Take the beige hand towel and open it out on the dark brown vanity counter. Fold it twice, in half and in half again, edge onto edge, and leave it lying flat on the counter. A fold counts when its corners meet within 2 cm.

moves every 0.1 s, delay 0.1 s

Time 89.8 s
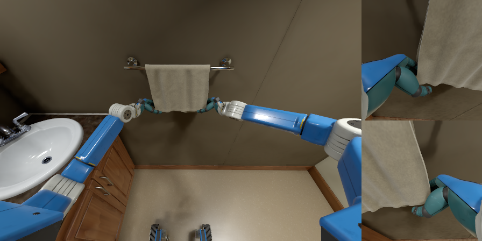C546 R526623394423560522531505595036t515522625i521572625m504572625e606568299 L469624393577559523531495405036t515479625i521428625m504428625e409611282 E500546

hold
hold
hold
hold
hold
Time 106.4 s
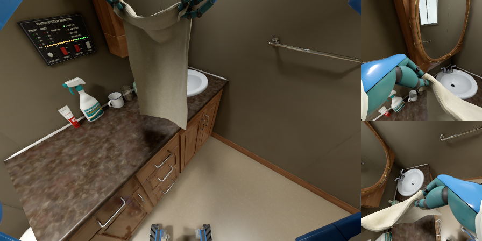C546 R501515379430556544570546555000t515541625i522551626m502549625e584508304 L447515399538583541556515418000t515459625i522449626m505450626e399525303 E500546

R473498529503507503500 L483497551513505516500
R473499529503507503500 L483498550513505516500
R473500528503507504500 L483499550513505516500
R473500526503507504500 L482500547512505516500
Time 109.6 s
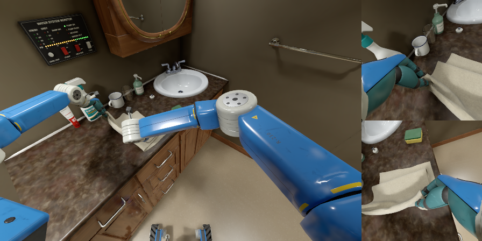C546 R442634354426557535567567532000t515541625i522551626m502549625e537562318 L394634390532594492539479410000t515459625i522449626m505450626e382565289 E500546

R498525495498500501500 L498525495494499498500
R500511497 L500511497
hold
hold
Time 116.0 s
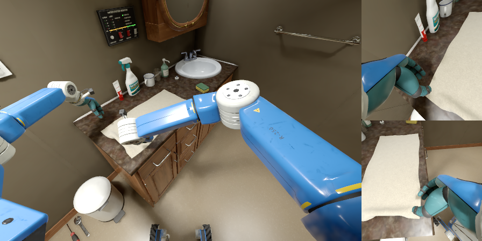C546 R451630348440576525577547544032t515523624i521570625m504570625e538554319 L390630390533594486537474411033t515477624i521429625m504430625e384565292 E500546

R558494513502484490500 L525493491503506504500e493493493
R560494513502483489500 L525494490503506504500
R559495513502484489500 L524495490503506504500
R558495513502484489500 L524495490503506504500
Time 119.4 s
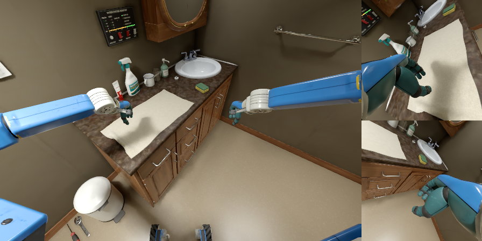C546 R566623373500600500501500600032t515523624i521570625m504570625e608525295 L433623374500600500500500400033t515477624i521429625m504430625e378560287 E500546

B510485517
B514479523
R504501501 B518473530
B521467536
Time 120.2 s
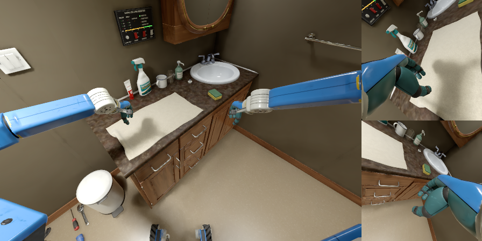C546 R566623374500600500501500600032t515523624i521570625m504570625e609525296 L434623374500600500500500400033t515477624i521429625m504430625e379560287 E500546

B537447559
B539444563
B540443564
B542441566
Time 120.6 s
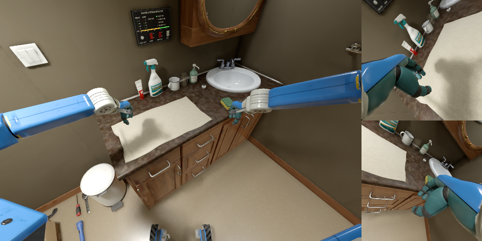C546 R566623373500600500501500600032t515523624i521570625m504570625e608525296 L433623374500600500500500400033t515477624i521429625m504430625e378560287 E500546

B542440567
B542439568
B542440567
B541442565
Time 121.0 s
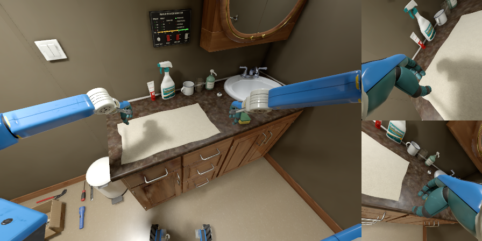C546 R566623373500600500501500600032t515523624i521570625m504570625e606525291 L433623374500600500500500400033t515477624i521429625m504430625e376560288 E500546

B539444562
B537446560
B535450556
B532454552
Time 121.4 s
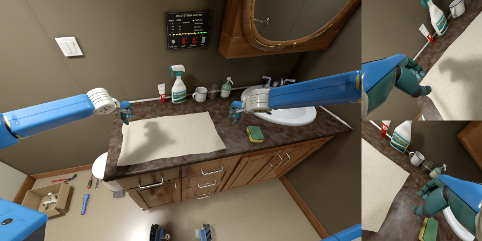C546 R565624373500600500501500600032t515523624i521570625m504570625e605525291 L433623374500600500500500400033t515477624i521429625m504430625e376560287 E500546

B529457548
B526461542
B523466537
B519472531
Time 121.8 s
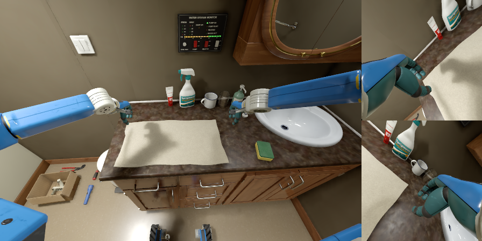C546 R565623373500600500501500600032t515523624i521570625m504570625e606525293 L433623374500600500500500400033t515477624i521429625m504430625e376560287 E500546

B514478524
B510484518
B506490511
hold
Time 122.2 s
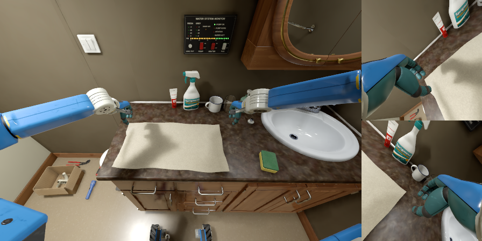C546 R565624373500600500501500600032t515523624i521570625m504570625e606525294 L433623374500600500500500400033t515477624i521429625m504430625e376560286 E500546

hold
hold
hold
hold
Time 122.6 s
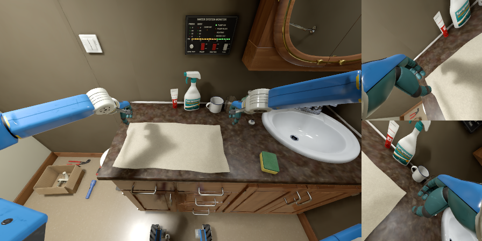C546 R566623373500600500501500600032t515523624i521570625m504570625e608525296 L433623374500600500500500400033t515477624i521429625m504430625e378560287 E500546

hold
hold
hold
hold
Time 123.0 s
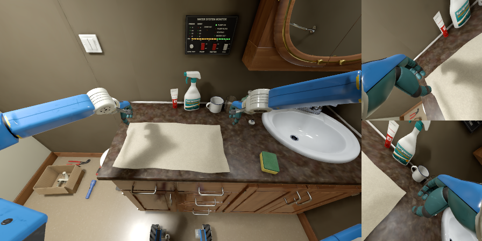C546 R566623373500600500501500600032t515523624i521570625m504570625e608525295 L433623374500600500500500400033t515477624i521429625m504430625e378560286 E500546

R496503495
R492509491
R485519485500501500500
R480526481500502500500
R476532476500502500500
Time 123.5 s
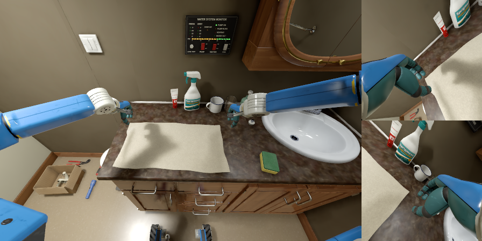C546 R563627371500600500501500600032t515523624i521570625m504570625e608528296 L433623374500600500500500400033t515477624i521429625m504430625e378560287 E500546

R474533475500502500500
R476532476500502500500
R479530480
R485528485501501500500
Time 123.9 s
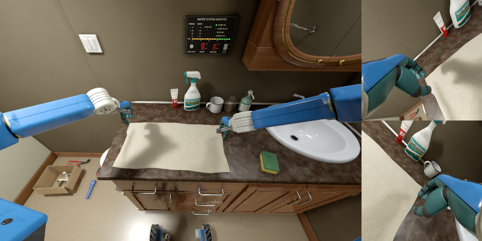C546 R553640362500600500504500600032t515523624i521570625m504570625e606538301 L433623374500600500500500400033t515477624i521429625m504430625e378560287 E500546

R491524491e491519509
R497521495
R499518498
R501514499
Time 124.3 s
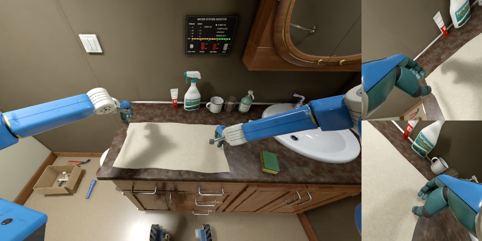C546 R549651358500600500505500600032t515523624i521570625m504570625e603547304 L433623374500600500500500400033t515477624i521429625m504430625e378560286 E500546

R500508500
hold
R501503498t500501500
hold
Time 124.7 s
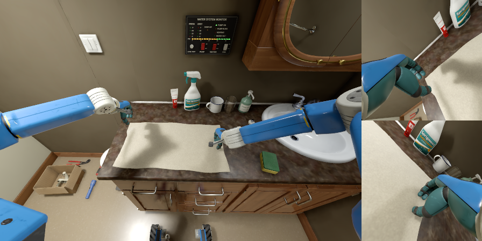C546 R549654358500600501505499600032t515523624i521570625m504570625e602549305 L433623374500600500500500400033t515477624i521429625m504430625e378560287 E500546

Rm500500501
hold
R504502499m501500501
R508501498
R513501498i500501501
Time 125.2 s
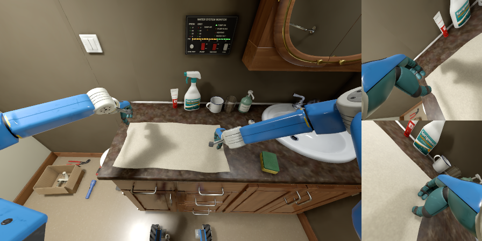C546 R549654358500600501505499600032t515523624i521570625m504570625e602549305 L433623374500600500500500400033t515477624i521429625m504430625e378560287 E500546

R515501498
R516501498m500501500
R516501498
R515501498
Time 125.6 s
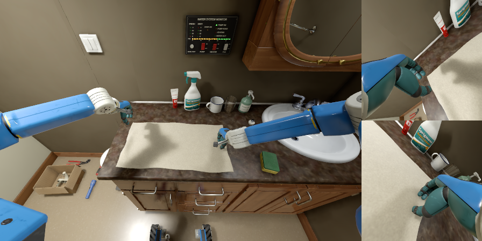C546 R554654358500600501505499600032t516524624i521571626m505570625e605548303 L433623374500600500500500400033t515477624i521429625m504430625e378560287 E500546

R515501498t499500501m499501501
R512501498
R508501498i499500499m499501500
Rt499500500
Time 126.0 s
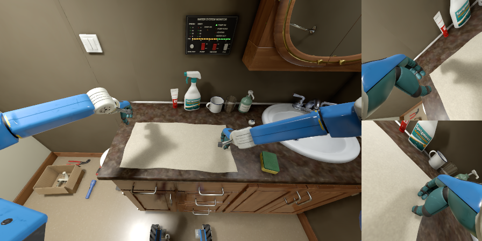C546 R558654358500600501505499600032t516524625i521571626m504571626e608547300 L433623374500600500500500400033t515477624i521429625m504430625e378560287 E500546

hold
hold
R501496499t498499500
R502491499i501499500
R503483499
